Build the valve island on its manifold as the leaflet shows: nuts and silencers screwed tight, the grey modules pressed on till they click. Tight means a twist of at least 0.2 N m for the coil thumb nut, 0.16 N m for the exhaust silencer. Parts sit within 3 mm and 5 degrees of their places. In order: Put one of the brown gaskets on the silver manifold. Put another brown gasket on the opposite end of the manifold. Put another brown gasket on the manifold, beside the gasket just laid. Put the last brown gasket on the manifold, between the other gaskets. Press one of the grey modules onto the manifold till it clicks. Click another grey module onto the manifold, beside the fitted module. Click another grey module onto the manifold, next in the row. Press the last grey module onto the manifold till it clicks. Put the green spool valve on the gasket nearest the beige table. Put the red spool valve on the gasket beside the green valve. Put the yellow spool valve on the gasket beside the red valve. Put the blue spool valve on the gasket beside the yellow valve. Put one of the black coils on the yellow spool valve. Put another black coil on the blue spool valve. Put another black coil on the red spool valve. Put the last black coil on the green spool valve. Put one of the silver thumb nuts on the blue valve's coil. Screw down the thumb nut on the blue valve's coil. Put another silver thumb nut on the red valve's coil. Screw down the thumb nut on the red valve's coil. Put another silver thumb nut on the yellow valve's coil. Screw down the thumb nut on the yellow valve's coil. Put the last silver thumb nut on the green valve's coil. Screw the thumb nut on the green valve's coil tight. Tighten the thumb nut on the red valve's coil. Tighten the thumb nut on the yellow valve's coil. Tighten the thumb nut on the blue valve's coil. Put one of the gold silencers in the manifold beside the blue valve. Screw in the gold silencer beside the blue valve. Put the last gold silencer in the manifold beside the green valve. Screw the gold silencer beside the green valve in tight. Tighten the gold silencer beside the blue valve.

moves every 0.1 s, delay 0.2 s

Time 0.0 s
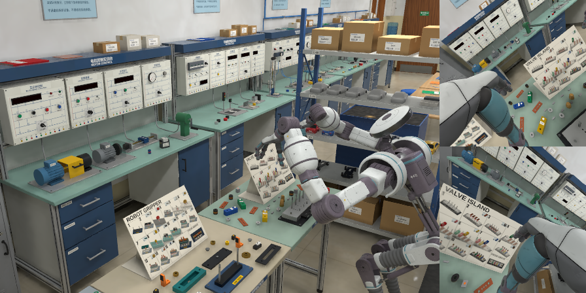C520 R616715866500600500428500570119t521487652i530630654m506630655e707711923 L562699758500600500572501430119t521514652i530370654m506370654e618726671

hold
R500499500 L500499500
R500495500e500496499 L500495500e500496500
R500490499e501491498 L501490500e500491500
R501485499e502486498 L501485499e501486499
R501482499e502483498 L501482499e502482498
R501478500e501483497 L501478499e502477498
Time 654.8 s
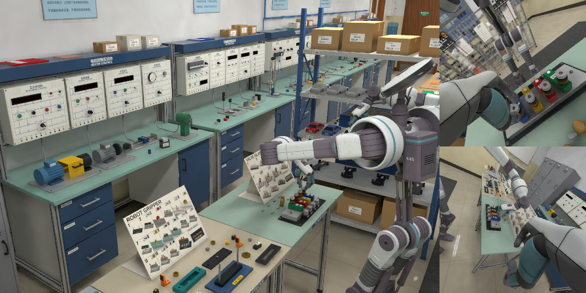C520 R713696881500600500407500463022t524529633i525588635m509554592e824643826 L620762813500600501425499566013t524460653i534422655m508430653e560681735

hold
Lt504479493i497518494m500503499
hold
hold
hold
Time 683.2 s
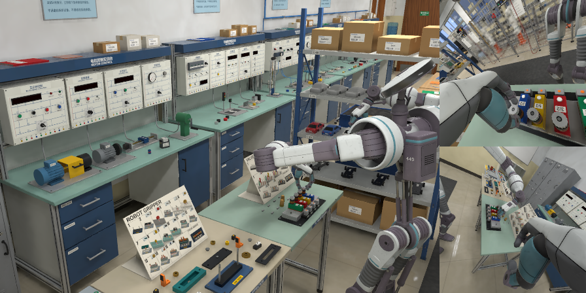C520 R713696881500600500407500463022t524529633i525588635m509554592e824644826 L619762812500600500400500495024t522465653i533422655m509420654e551682715

Lt500499500i500501499m500505500
Lt500501500m500505500
Lt500495499i499504499m500502499
Lt501485496i499508498m499505497
Lt502481494i499510497m499506496
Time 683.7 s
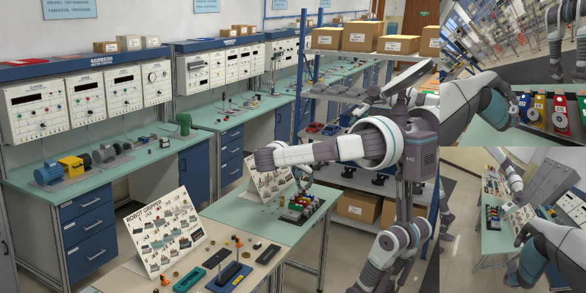C520 R713696881500600500407500463022t524529633i525588635m509554592e824644826 L619762812500600500400500495019t522464653i534423655m509426655e551682715

Lt502482495m499507497
L500500500500505500500i498510497
L500499500500511500500t502483495i498511497
L500500500500513500500t502482495
L501500500500514500500
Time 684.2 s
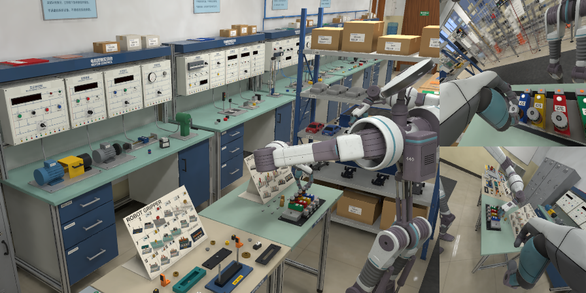C520 R713696881500600500407500463022t524529633i525588635m509554592e824644826 L619762812500600500400500497015t522461653i534424655m508427654e551682716

L501500499500514500500t500479494i497513496m500507497
L501500499500514500500t499477492i497514495
L500500499500514500500e505497515
L500500499499514501500i498515495
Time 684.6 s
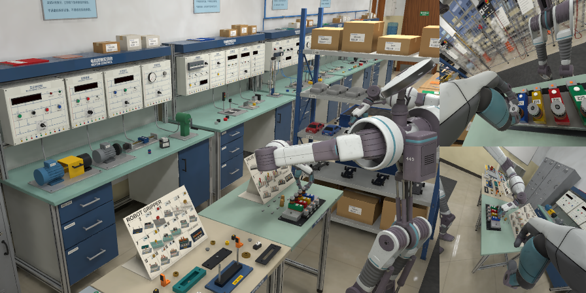C520 R713696881500600500407500463022t524529633i525588635m509554592e824644826 L619762812500600501402500519014t524461653i534424655m508429653e553683721

L501500499499514501500
L500500499500514500500
L500500499500511500500t495478492
L501500499500508500500
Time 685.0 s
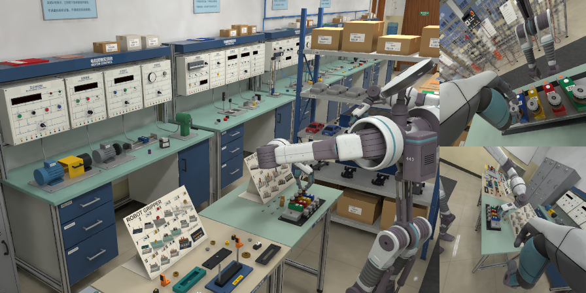C520 R713696881500600500407500463022t524529633i525588635m509554592e824644826 L619762812500600500406500535014t526460653i535424655m508429653e555683726

L501500499500506501500
L501500499500505501500
L501500500500505500500t493478492
L500500500499505500500
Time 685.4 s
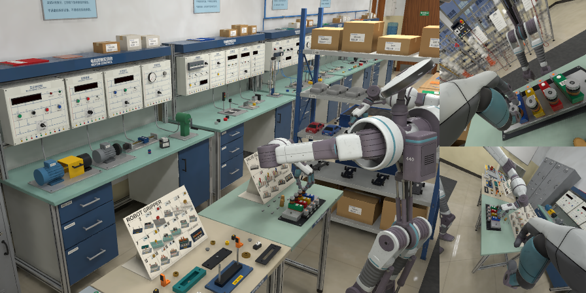C520 R713696881500600500407500463022t524529633i525588635m509554592e824644826 L619762812500600501412500547013t526460653i535425655m508428653e556683729

L500500499499505500500
L501500499500505500500
L501500499500505500500t492478492m501507497
L500500499500506500500
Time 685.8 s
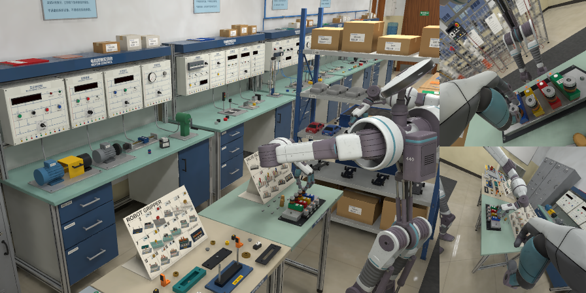C520 R713696881500600500407500463022t524529633i525588635m509554592e824644826 L619762812500600500415500552013t526460653i535425655m508428653e557683731

L500500499500506501500
L500500499500506501500e502495506
L500500498500509500500
L500500498500511500500
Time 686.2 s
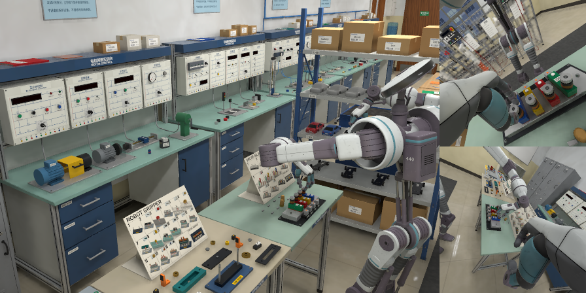C520 R713696882500600500407500463022t524529633i525588635m509554592e824644826 L619762812500600500418500558013t520460653i535425655m508429653e558683732

L499500498500509500500
L499499500500496500500t505479493i496515494m500503498
Lt507478494i496517494m500504499
L498499499
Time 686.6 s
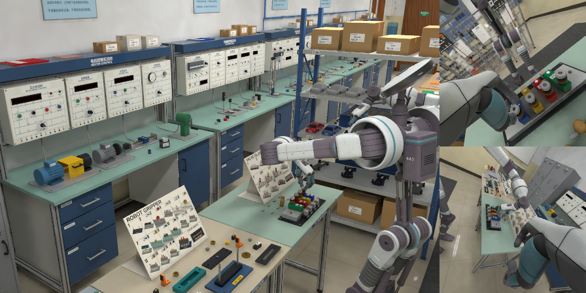C520 R714696882500600500407500463022t524529633i525588635m509554592e824644826 L620762812501600501426500567010t514459652i535425655m509431653e560682735

Lt509479494i496518494m500505498
L499500499
L499500499500503501500t510479493m500506497
L499500499500508500500
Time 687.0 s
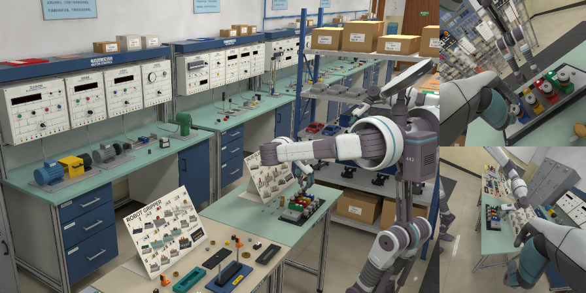C520 R713695881500600500407500463022t524529633i525588635m509554592e824644826 L620762812501600501422500562010t514458652i534424655m509430653e559682734

L498500499500512500500
L498500499500514500500t510478493i497519493m500504498e505495511
L498500499500514501500
L498500498500514501500
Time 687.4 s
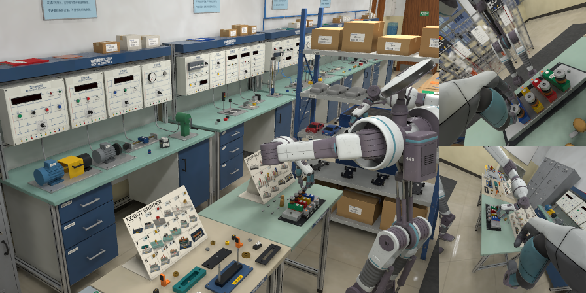C520 R713696881500600500407500463022t524529633i525588635m509554592e824644826 L620762813501600501428500570011t516459652i534424655m509431653e561682736

L497500498500511501500t508477492i496521492m500503499
R499499499 L497500498500506500500
hold
hold
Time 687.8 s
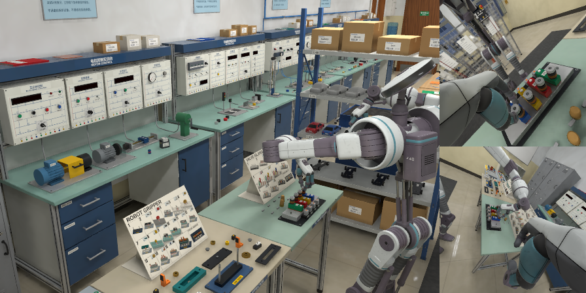C520 R714696882500600500407500463022t524529633i525588635m509554592e824644826 L620762813501600501442500581011t519459653i535423656m509432653e563681740

L496500498500501501500
hold
hold
L499500500500500500500
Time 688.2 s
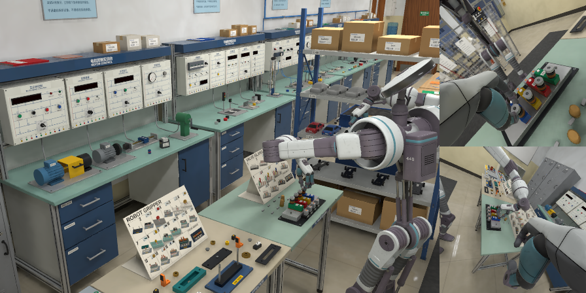C520 R714696881500600500407500463022t524529633i525588635m509554592e824644826 L620762813501600501443500583012t520460653i535423656m509432653e563681741

Lt507476492i495522492m500501500
L499500499
hold
hold
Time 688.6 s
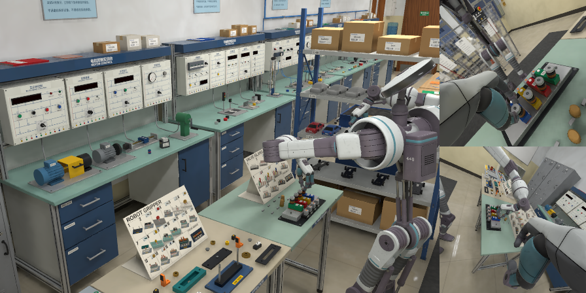C520 R713695881500600500407500463022t524529633i525588635m509554592e824644826 L620762813501600501443500582012t520460653i534422656m509432653e563681741

L500500500500500500500
hold
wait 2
Lt506481494i498518494
Lt502493498i499507498m500500499
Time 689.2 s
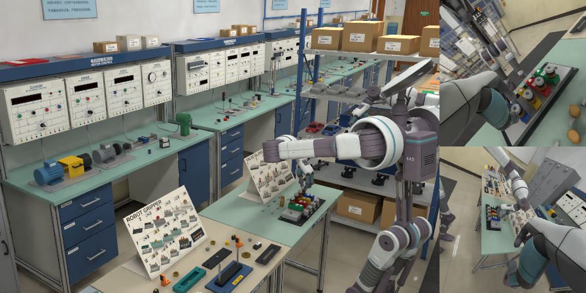C520 R713695881500600500407500463022t524529633i525588635m509554592e824644826 L621762813501600500443500582012t521460653i533422656m509433653e563681741

Lt500501500i499500500m500499500
Li499499500
hold
Lt500501500i500499500m500498501
Lt500502500i500498500m500496501
Lt500506500i500495499m500489501
Lt501509500i500494499m500482500
Lt501508500i501494499m500486500
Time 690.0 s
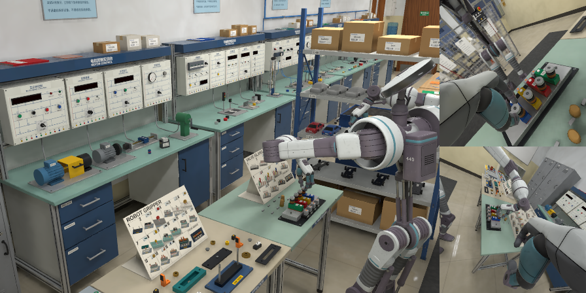C520 R713695881500600500407500463022t524529633i525588635m509554592e824644826 L621762813501600501443500582019t520463653i533419656m509429654e563681741

Lt501504500i501497499
hold
hold
L499497499i500501500
L497494498t500499500
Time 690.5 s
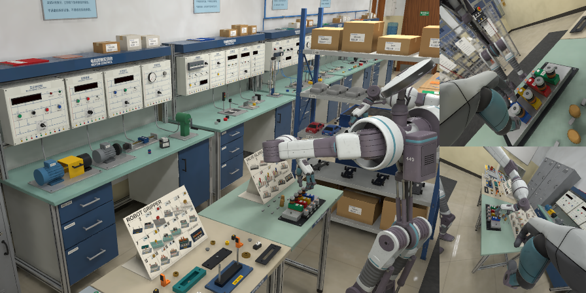C520 R713695881500600500407500463022t524529633i525588635m509554592e824644826 L621762813501600501443500582038t521471653i534413654m509413654e563681741

L497489499500501501500
L498486500
L497484506500500500500
L493487512
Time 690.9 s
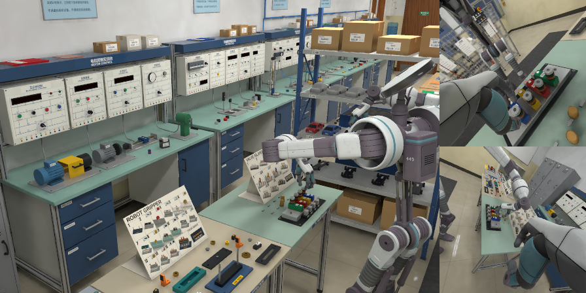C520 R713695881500600500407500463022t524529633i525588635m509554592e824644826 L620758812500600501444500583037t521471653i534414654m509413654e562679740

L490493518
L488499521e508496514
L488503520e508497513
L491504515e507498510
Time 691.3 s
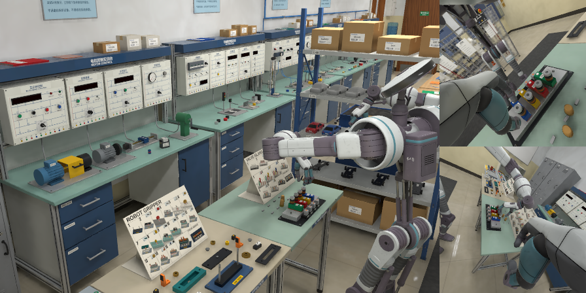C520 R713695881500600500407500463022t524529633i525588635m509554592e824644826 L617754816501600501444500583037t521471653i534414654m509413654e563678742

L495503507
L498501502
hold
hold
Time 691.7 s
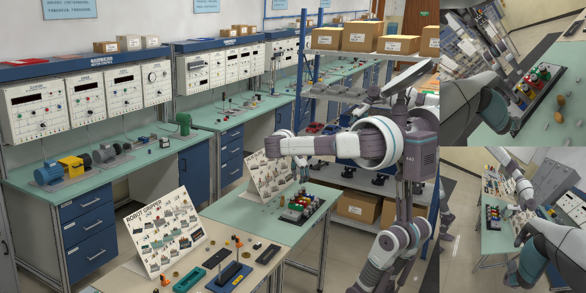C520 R713695881500600500407500463022t524529633i525588635m509554592e824644826 L613755823501600500444500583037t521471653i534414654m509413654e566677747

hold
Lt500504501i500494502m500504499
Lt500516502i497481503m499519486
Lt500531501i495468501m498528466
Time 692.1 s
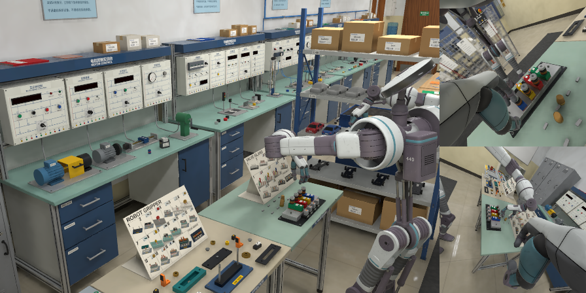C520 R713695881500600500407500463022t524529633i525588635m509554592e824644826 L613755823501600501444500583037t521471653i534413654m509413654e566677747

Lt500536498i493468497m500526448
Lt500526497i493477496
Lt500514497i493488497m501504479
Lm501501493
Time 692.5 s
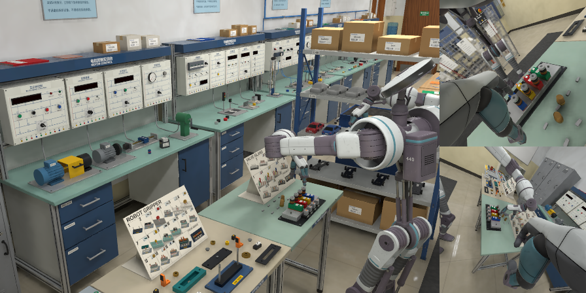C520 R713695881500600500407500463022t524529633i525588635m509554592e824644826 L613755823501600501444500583073t521505654i527378655m507445608e566677747

Lm500499495
Lt500495501i499501500m500499496
Lt500493501i499504501
Li499505501
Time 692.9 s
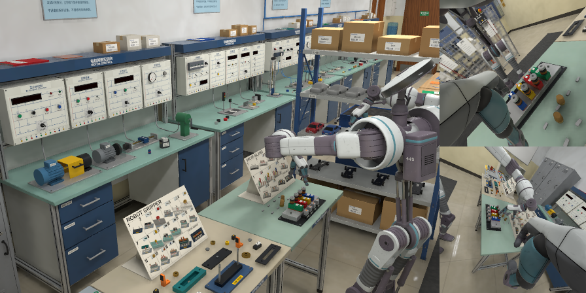C520 R713695881500600500407500463022t524529633i525588635m509554592e824644826 L613755823501600501444500583084t521513652i522372653m508446594e566677747

Lt500493501i500504501m500500499
L499500500t500498500i500498499m501500500
L490499498500495500500t500496500i500499499m500500501
L478500495500490500500t500494500i500502499m500500501
